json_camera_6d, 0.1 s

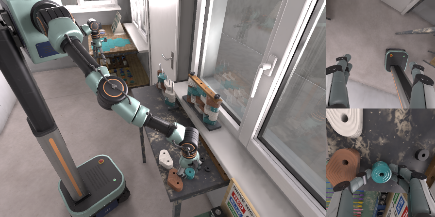R 117 285 855, 10 73 67, 83 -43 35, 37, tips 0 -27 145, 12 26 146, -12 26 147. L -476 -386 1454, 0 78 62, 65 47 -59, 126, tips 0 75 145, 12 -74 147, -12 -74 147. Base. Camera 782, 0 -78 -62
{"right": {"position": [0.117, 0.285, 0.855], "rotation": [-0.543, -0.525, 0.655, 0.833, -0.432, 0.345], "gripper": 0.037, "thumb": [0.000, -0.027, 0.145], "index": [0.012, 0.026, 0.146], "middle": [-0.012, 0.026, 0.147]}, "left": {"position": [-0.476, -0.386, 1.454], "rotation": [0.758, -0.408, 0.508, 0.652, 0.472, -0.593], "gripper": 0.126, "thumb": [0.000, 0.075, 0.145], "index": [0.012, -0.074, 0.147], "middle": [-0.012, -0.074, 0.147]}, "base": [0.000, 0.000, 0.000]}

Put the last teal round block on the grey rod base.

{"right": {"position": [0.117, 0.284, 0.854], "rotation": [-0.543, -0.525, 0.656, 0.833, -0.432, 0.345], "gripper": 0.022, "thumb": [0.000, -0.011, 0.140], "index": [0.012, 0.015, 0.143], "middle": [-0.012, 0.012, 0.143]}, "left": {"position": [-0.476, -0.386, 1.454], "rotation": [0.759, -0.408, 0.508, 0.652, 0.471, -0.595], "gripper": 0.126, "thumb": [0.000, 0.075, 0.145], "index": [0.012, -0.074, 0.147], "middle": [-0.012, -0.074, 0.147]}, "base": [0.000, 0.000, 0.000]}
